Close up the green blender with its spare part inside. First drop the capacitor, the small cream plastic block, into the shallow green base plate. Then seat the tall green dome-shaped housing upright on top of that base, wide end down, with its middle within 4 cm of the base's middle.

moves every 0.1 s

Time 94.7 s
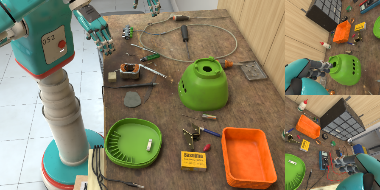C545 R473596388500600500578500437063t510492581i514569582m503570583r492570580l481569568e415578373 L500610451500600500422500563064t510508581i514431582m503430583r492430580l481431568e478588514

R498500500 L498499500
L498501500
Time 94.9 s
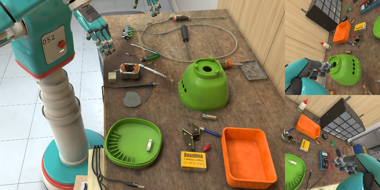C545 R473596388500600500578500437063t510492581i514569582m503570583r492570580l481569568e415578373 L500610451500600500422500563064t510508581i514431582m503430583r492430580l481431568e478588514

L499505501501503501500
L499513501502507503500e502504499
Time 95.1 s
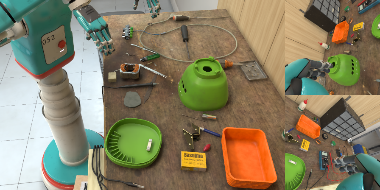C545 R473596388500600500578500437063t510492581i514569582m503570583r492570580l481569568e415578373 L500612451498600501424498565064t510508581i514431582m503430583r492430580l481431568e478589514

L499523500503510505500e502505500
L498531500504514507500e503508500
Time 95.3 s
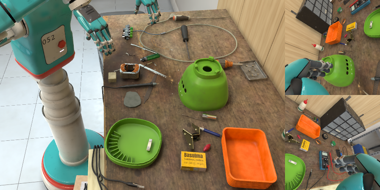C545 R473596388500600500578500437063t510492581i514569582m503570583r492570580l481569568e415578373 L500617450494600504430493571064t510508581i514431582m503430583r492430580l481431568e478591514

L495538500504518508500e505512499
L491545499502522509500e505515500
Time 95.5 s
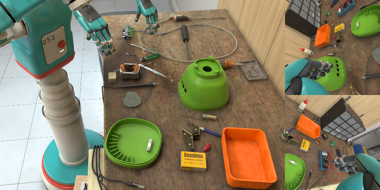C545 R473596388500600500578500437063t510492581i514569582m503570583r492570580l481569568e415578373 L499626450489599507442487580064t510508581i514431582m503430583r492430580l481431568e479593514

L485549500501524510500e505518500
L480550500499525510500
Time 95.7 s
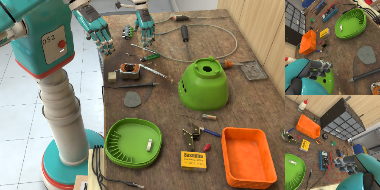C545 R473596388500600500578500437063t510492581i514569582m503570583r492570580l481569568e415578373 L495637450483598510458483589064t510508581i514431582m503430583r492430580l481431568e480597514

L475550500497525509500
L471547500495524509500
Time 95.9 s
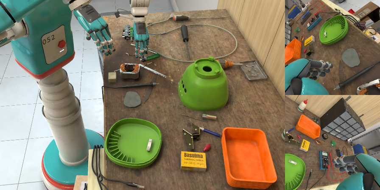C545 R473596388500600500578500437063t510492581i514569582m503570583r492570580l481569568e415578373 L490648450478597511477484596064t510508581i514431582m503430583r492430580l481431568e481600514

L468542501494522508500
L467536501493519507500
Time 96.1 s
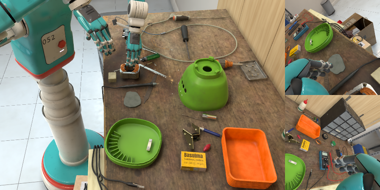C545 R473596388500600500578500437063t510492581i514569582m503570583r492570580l481569568e415578373 L483656450474596510493487599064t510508581i514431582m503430583r492430580l481431568e482604514

L469529501493517506500
L474522501494513504500
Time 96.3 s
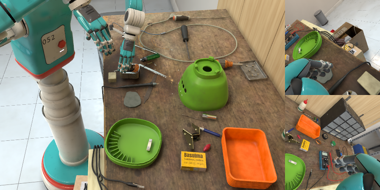C545 R473596388500600500578500437063t510492581i514569582m503570583r492570580l481569568e415578373 L477662450471595509505492600064t510508581i514431582m503430583r492430580l481431568e482608514

L480516501495509503500e501512498
L486509501497506502500
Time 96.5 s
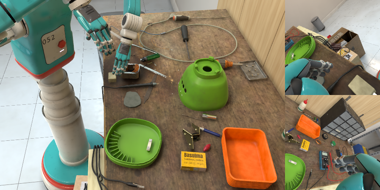C545 R473596388500600500578500437063t510492581i514569582m503570583r492570580l481569568e415578373 L474665450470595507510496599064t510508581i514431582m503430583r492430580l481431568e482610514

L493503500
hold
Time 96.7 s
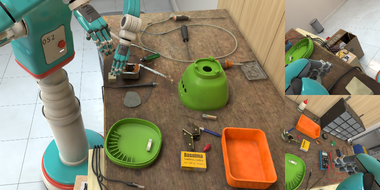C545 R473596388500600500578500437063t510492581i514569582m503570583r492570580l481569568e415578373 L473666450470595507512497599064t510508581i514431582m503430583r492430580l481431568e482611513

L499500501500500500500
hold
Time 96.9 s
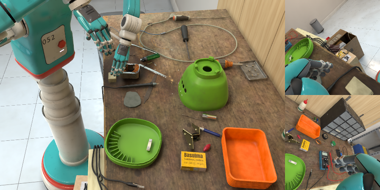C545 R473596388500600500578500437063t510492581i514569582m503570583r492570580l481569568e415578373 L473666450470595507512497599064t510508581i514431582m503430583r492430580l481431568e482611513

hold
R494499494 L494506501t500499500i500501500r500503500l500502501
